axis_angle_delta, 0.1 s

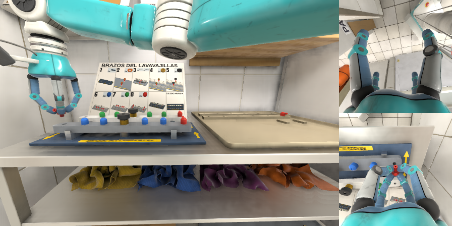R 552 18 86, 7 3 -100, 98 19 7, 11, tips 0 -12 123, 12 0 123, 0 12 123, -12 0 122. L 296 341 126, -1 0 -100, 0 -100 0, 126, tips 0 73 123, 73 0 123, 0 -73 123, -73 0 123. Base. Head -34 12. Camera 155 -53 135, 81 -55 -20, -56 -83 0

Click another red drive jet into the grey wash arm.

right position: -0.1 -0.1 -1.3; rotation: -0.57 -0.56 -0.60 0.2; gripper: 0.0; thumb: -0.1 1.5 -0.9; index: -2.0 0.2 -1.3; middle: -0.4 -2.0 -1.2; ring: 1.6 0.2 -0.9
left position: 0.0 0.0 0.0
base: 0.0 0.0 0.0
